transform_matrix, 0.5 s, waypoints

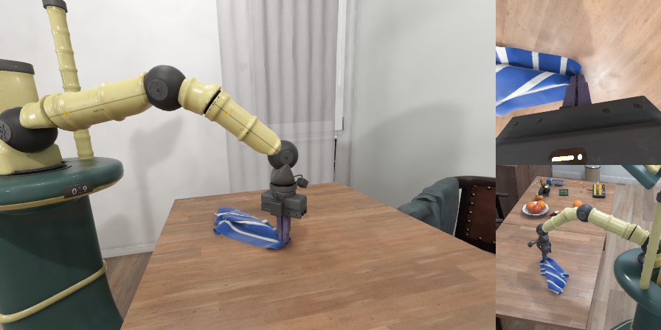R 600 348 21, -1 0 -100, 100 0 -1, 2. Camera 847 -144 339, -57 80 -21, 82 57 -5
matrix: 0.000 1.000 -0.006 0.600 1.000 0.000 -0.005 0.348 -0.005 -0.006 -1.000 0.021; gripper: 0.002

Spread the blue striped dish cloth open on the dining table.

matrix: 0.000 1.000 -0.004 0.605 1.000 0.000 -0.004 0.348 -0.004 -0.004 -1.000 0.018; gripper: 0.017
